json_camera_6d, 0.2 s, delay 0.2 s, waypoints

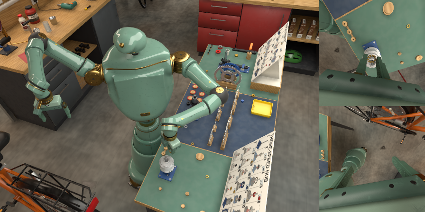R -498 53 1196, 7 68 73, -99 15 -4, 110. L 63 228 1292, 8 67 74, 52 61 -60, 25. Base. Camera 2143, -8 -68 -73
{"right": {"position": [-0.498, 0.053, 1.196], "rotation": [0.136, 0.718, -0.682, -0.988, 0.150, -0.039], "gripper": 0.110}, "left": {"position": [0.063, 0.228, 1.292], "rotation": [0.852, -0.429, 0.300, 0.518, 0.606, -0.604], "gripper": 0.025}, "base": [0.000, 0.000, 0.000]}

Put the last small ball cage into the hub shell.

{"right": {"position": [-0.498, 0.052, 1.195], "rotation": [0.136, 0.720, -0.681, -0.988, 0.151, -0.038], "gripper": 0.110}, "left": {"position": [0.035, 0.257, 1.282], "rotation": [0.792, -0.491, 0.364, 0.606, 0.553, -0.572], "gripper": 0.017}, "base": [0.000, 0.000, 0.000]}
